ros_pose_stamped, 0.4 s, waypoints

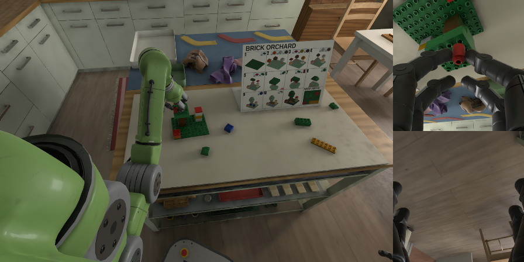R 306 -528 824, 3 -21 -98, 99 12 0, 126, tips 18 -74 147, 18 74 147, -18 74 147, -18 -74 147. L 548 312 1013, 39 3 -92, -8 100 0, 12, tips 18 14 147, 18 -14 147, -18 -11 145, -18 11 145. Base. Head 24 52. Camera 101 29 1513, 56 25 -79, 40 -92 0
right_pose: {position: {x: 0.3059, y: -0.5278, z: 0.8238}, orientation: {x: 0.659, y: 0.745, z: -0.068, w: 0.079}}
right_gripper: {position: 0.1261}
right_thumb: {thumb_x: 0.0184, thumb_y: -0.0739, thumb_z: 0.1467}
right_index: {index_x: 0.0184, index_y: 0.0737, index_z: 0.1467}
right_middle: {middle_x: -0.0184, middle_y: 0.0737, middle_z: 0.1467}
right_ring: {ring_x: -0.0184, ring_y: -0.0737, ring_z: 0.1467}
left_pose: {position: {x: 0.5475, y: 0.3124, z: 1.0134}, orientation: {x: -0.041, y: 0.979, z: 0.009, w: 0.199}}
left_gripper: {position: 0.0122}
left_thumb: {thumb_x: 0.0183, thumb_y: 0.0139, thumb_z: 0.1469}
left_index: {index_x: 0.0184, index_y: -0.0143, index_z: 0.1470}
left_middle: {middle_x: -0.0184, middle_y: -0.0110, middle_z: 0.1452}
left_ring: {ring_x: -0.0184, ring_y: 0.0114, ring_z: 0.1452}
base: {forward: 0.0000, left: 0.0000, turn_left: 0.000}
head: {pan: 0.411, tilt: 0.909}

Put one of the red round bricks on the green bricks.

right_pose: {position: {x: 0.3055, y: -0.5276, z: 0.8241}, orientation: {x: 0.659, y: 0.745, z: -0.068, w: 0.079}}
right_index: {index_x: 0.0184, index_y: 0.0736, index_z: 0.1467}
right_middle: {middle_x: -0.0184, middle_y: 0.0736, middle_z: 0.1467}
right_ring: {ring_x: -0.0184, ring_y: -0.0736, ring_z: 0.1467}
left_pose: {position: {x: 0.5462, y: 0.3130, z: 1.0042}, orientation: {x: -0.042, y: 0.977, z: 0.005, w: 0.207}}
left_gripper: {position: 0.0000}
left_thumb: {thumb_x: 0.0183, thumb_y: 0.0105, thumb_z: 0.1458}
left_index: {index_x: 0.0184, index_y: -0.0100, index_z: 0.1450}
left_middle: {middle_x: -0.0184, middle_y: -0.0116, middle_z: 0.1454}
left_ring: {ring_x: -0.0184, ring_y: 0.0119, ring_z: 0.1453}
base: {forward: -0.0002, left: 0.0001, turn_left: 0.000}
head: {pan: 0.413, tilt: 0.909}
